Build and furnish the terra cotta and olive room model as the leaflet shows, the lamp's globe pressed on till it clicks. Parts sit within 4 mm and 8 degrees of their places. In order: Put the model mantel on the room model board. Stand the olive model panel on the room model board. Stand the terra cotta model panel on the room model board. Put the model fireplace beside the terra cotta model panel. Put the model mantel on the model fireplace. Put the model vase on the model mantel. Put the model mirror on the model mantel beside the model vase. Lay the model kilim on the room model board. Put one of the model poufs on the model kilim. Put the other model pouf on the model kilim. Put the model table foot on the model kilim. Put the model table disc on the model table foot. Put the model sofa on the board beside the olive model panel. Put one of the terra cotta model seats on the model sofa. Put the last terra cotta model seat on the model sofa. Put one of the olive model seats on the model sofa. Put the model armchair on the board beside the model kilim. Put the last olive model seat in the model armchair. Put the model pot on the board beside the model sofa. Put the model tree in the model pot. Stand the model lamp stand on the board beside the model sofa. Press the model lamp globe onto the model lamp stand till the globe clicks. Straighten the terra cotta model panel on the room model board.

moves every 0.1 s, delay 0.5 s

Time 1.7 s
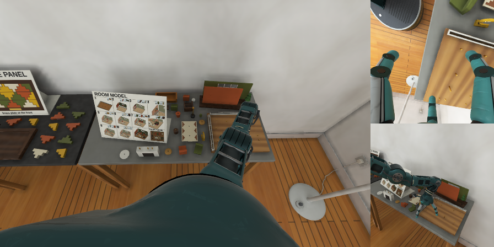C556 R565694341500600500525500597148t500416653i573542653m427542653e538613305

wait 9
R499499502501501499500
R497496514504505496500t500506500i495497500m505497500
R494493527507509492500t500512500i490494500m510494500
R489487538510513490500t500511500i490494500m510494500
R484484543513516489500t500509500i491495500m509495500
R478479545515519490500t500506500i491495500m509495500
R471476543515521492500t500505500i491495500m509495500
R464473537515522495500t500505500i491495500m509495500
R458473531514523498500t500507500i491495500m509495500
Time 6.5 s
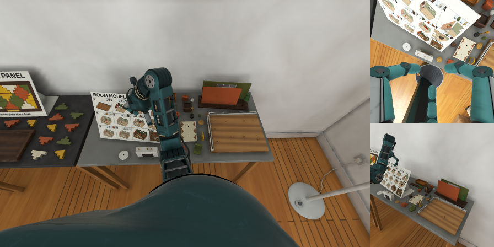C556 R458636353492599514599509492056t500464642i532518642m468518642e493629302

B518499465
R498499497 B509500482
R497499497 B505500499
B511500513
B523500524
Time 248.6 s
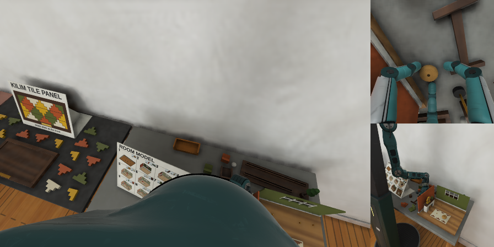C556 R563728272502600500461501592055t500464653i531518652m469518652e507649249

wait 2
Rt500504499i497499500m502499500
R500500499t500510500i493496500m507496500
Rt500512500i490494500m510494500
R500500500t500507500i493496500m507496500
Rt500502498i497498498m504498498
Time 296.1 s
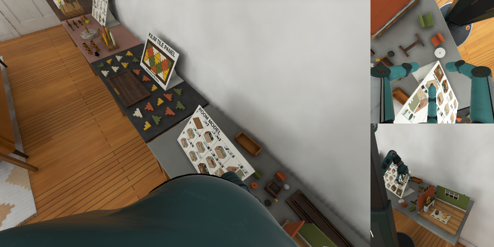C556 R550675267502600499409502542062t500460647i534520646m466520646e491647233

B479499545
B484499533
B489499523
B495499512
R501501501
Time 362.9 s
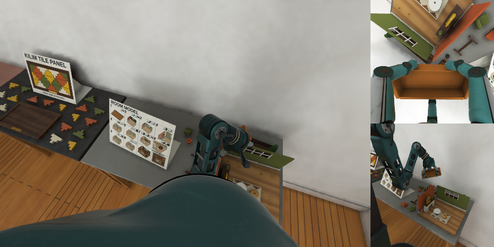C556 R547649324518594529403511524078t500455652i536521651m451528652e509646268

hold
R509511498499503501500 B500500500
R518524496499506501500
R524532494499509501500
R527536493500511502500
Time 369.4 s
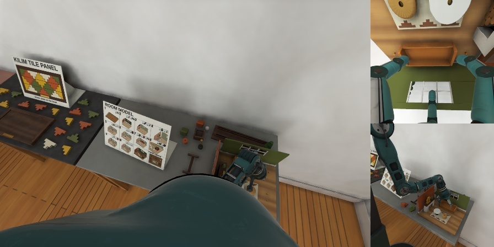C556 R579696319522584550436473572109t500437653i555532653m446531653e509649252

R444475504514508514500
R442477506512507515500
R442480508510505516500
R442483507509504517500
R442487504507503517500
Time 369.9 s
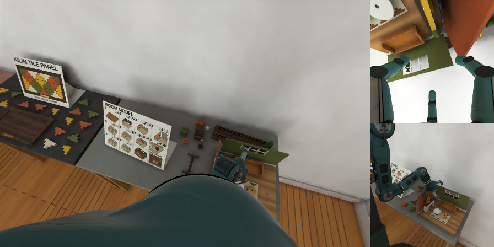C556 R553676319531563571461440570108t500437653i554531653m446531653e497648234

R441491499504502517500
R441497492502501516500
R441503486500500516500
R444509478497499515500
R448513471494498513500
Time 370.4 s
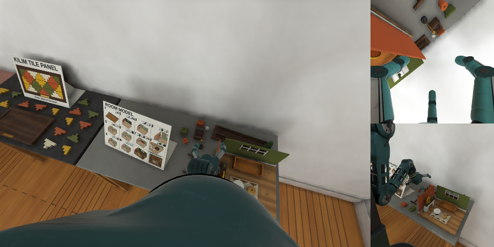C556 R522664322524556580489420559108t500437653i554531653m446531653e502647228

R456517463490497511500
R464520456487497510500
R474522451485497509500
R481523447484496508500
R487523445482496506500
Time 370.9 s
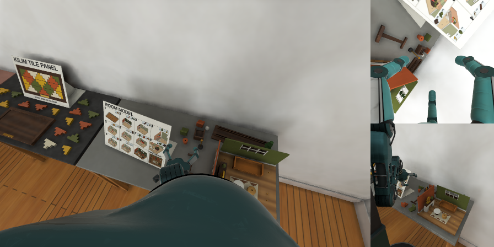C556 R491665315509560579512420559108t500437653i554531653m446531653e513646226

R492523445479498505500
R495524446477500504500
R496524448475502503500
R496524450474502501500
R495524454475501498500
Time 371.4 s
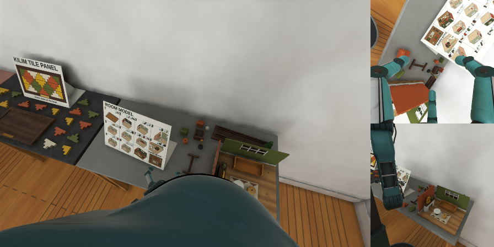C556 R475676289495578562520440577108t500437653i554531653m446531653e527642223

R495524458477499496500
R496521464480498495500
R497513478487498496500
R499505492
hold
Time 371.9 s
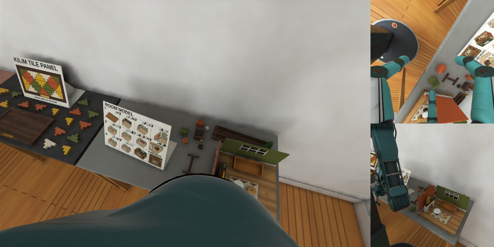C556 R472689260491597525524478595108t500437653i554531653m446531653e532641223

hold
R500500500 B500500499
B500500491
B500500479
B500500474
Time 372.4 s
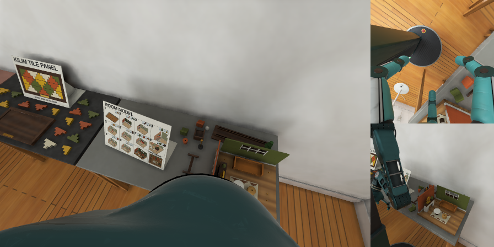C556 R471696247497600502521499598108t500437653i554531653m446531653e531642226

B500500482
B504500494
B514500500
B528500501
B541500501
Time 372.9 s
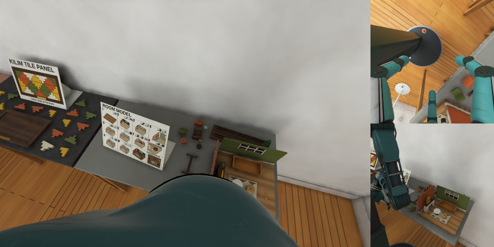C556 R471696247497600501521499598108t500437653i554531653m446531653e531642226

B551500501
B557500501
B560500501
B560500501
B555500500
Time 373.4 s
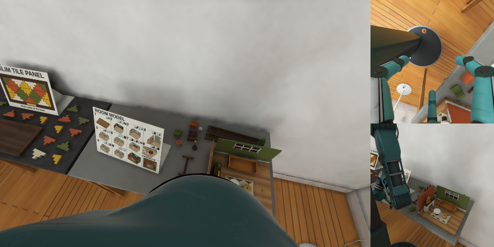C556 R471696248497600502521498598108t500437653i554531653m446531653e532642232

B547500500
B537500500
B525500500
B511500500
hold
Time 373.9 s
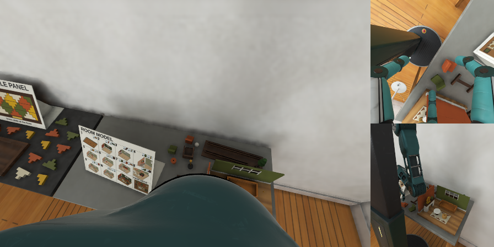C556 R470696247497600501521499598108t500437653i554531653m446531653e531642229

hold
hold
hold
hold
hold
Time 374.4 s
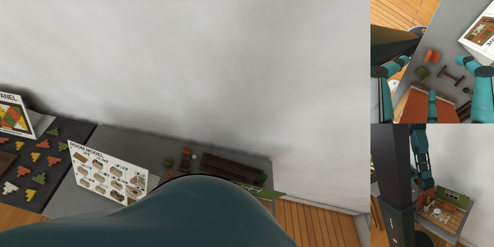C557 R470696246497600501521500598108t500437653i554531653m446531653e530642225

hold
hold
hold
R499505498500497499500t500502500i499499500m502499500
R498510497499495498500t500507500i494496500m506496500
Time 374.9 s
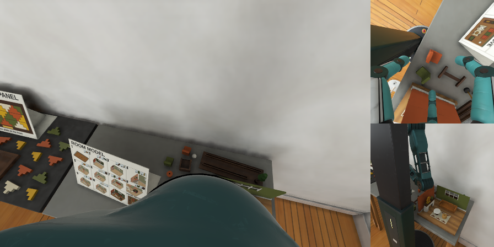C556 R470696247497600501521499598108t500437653i554531653m446531653e530642226

R498516498499494498500t500511500i490494500m510494500
R499520500499495498500t500510500i490494500m510494500
R500522500t500507500i490494500m510494500
R500522500500499500500t500504500i490494500m510494500
R500522500t500505500i490494500m510494500
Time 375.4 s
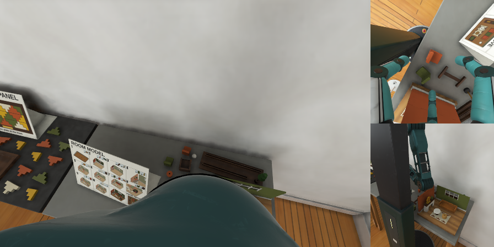C556 R470698247498600501518499598106t500438653i553531653m447531653e530643229

R500521500t500509500i489494500m511494500
R500513500t500512500i489494500m511494500
Rt500512500i489494500m511494500
Rt500513500i495497500m505497500
R500500500t500508500
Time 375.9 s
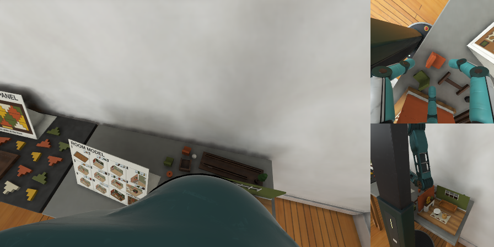C556 R470709246500600500512500599075t500451653i538522653m462522653e528644230

Rt500507498i491495497m509495497
R500502500t500503500i498499500m502499500
R500509501t500505499i494496498m506497498
R500516502t500511497i489493495m511493495
R500518501t500501500i499500500m501500500
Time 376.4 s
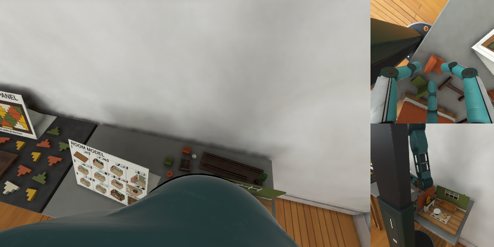C556 R470714246500600500512500599043t500468653i525515653m475515653e528644230

R501515500t500497501i505503502m495503502
R501508500
R500502500
hold
hold
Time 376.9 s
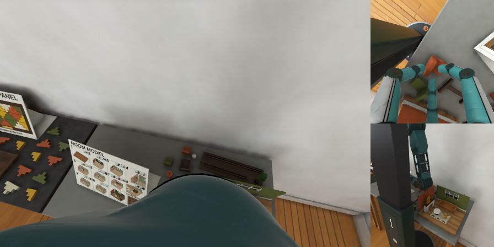C556 R470719247500600500512500599021t500479650i515509649m485509649e526644231

Rt500505500i496497500m504497500
Rt500511500i491495500m509495500
Rt500511500i490494500m510494500
Rt500504500i498499500m503499500
Rt500503498i495497497m505497497
R500501500t500508495i490494493m510494493
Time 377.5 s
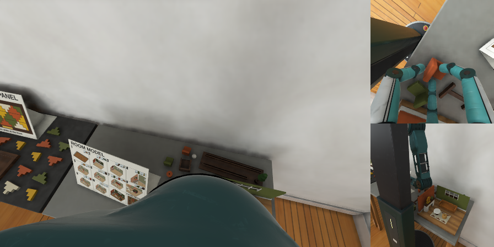C556 R470722247500600500512500599035t500474652i522513652m477513652e526644231

Rt500512494i486492492m513492492
R499497501i489494494m510494494
R500488502500501500500i490494495m510494495
R503480504501503499500
R509478510504508495500
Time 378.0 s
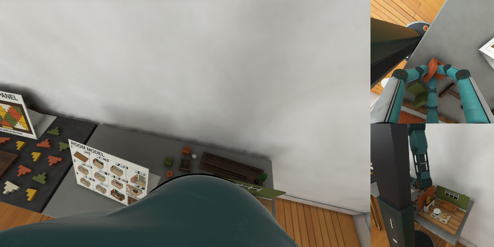C556 R470722247500600500512500599019t500481653i515509652m485509652e526644231

R515481517505513491500
R518485523504518488500
R519489525503522487500
R520493526502526486500
R521495526501528487500
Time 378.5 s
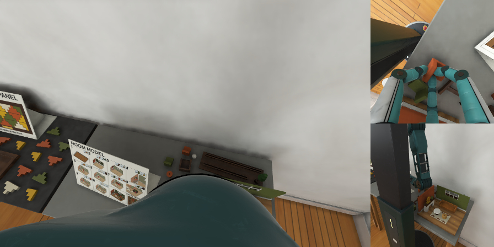C556 R471716248501600501516498599012t500480653i510506649m490506649e527644229

R519494526500529489500
R518493525500530491500
R518492524500531494500
R518491523501531496500
R516487525504531499500
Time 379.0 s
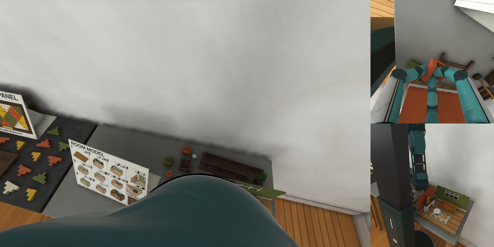C556 R482709261525597501552486585012t500480653i510506649m490506649e519645225

R515482526506530500500
R516475528509529502500
R517468529512528503500
R518461528515527503500
R519456527518526503500
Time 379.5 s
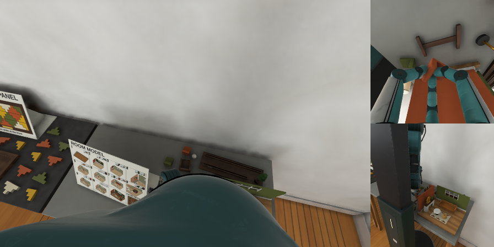C556 R492705273531594483588478543012t500480653i510506649m490506649e507647227

R522456522518525503500
R525460517517526504500
R530471511514527504500
R535481505511528504500
R538491498509530504500
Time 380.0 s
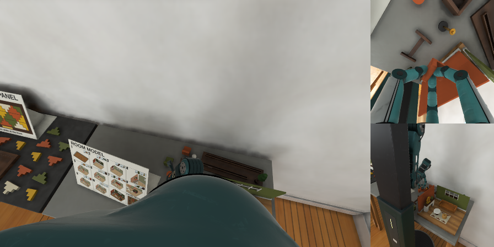C556 R501688289517598491597482486011t500480653i510506649m490506649e500648229

R538497493507530504500
R536501489506530503500
R533504486506530503500
R533508483506531503500
R533513481506531504500
